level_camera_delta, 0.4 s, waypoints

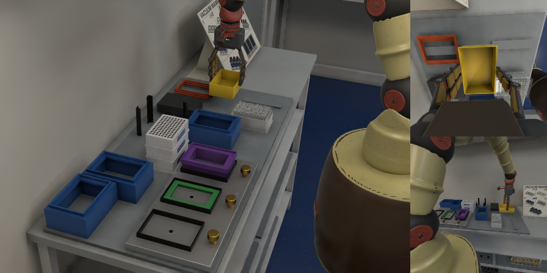R 98 775 1606, 0 100 0, 94 0 -33, 85. Base. Camera 1752, 2 53 85, 100 -3 0

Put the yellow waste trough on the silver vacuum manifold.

R493450466500491500494 B500500500
